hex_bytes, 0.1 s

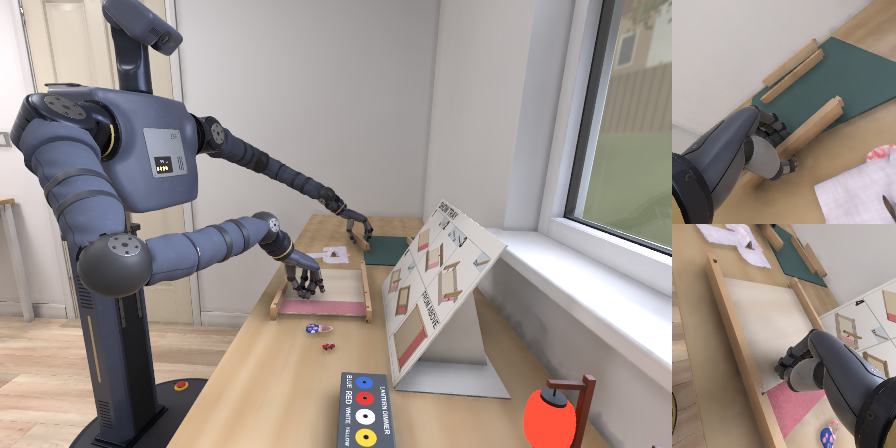R -86 384 815, 1 100 1, 78 -1 62, 0, tips 12 48 122, 21 49 125, 3 49 125, -12 51 122, -28 87 110. L 106 379 1298, 19 98 -1, -98 19 -3, 33, tips 15 -23 124, 21 -71 126, 4 -71 126, -12 -72 121, -27 -74 109. Base. Camera 408, 0 24 97, 100 -2 0

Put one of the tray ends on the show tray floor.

800800800800800800FEB800800800800800800800800800800800800800800800800800800800800800C4D800800800800800800800800800800800800800800800800800800
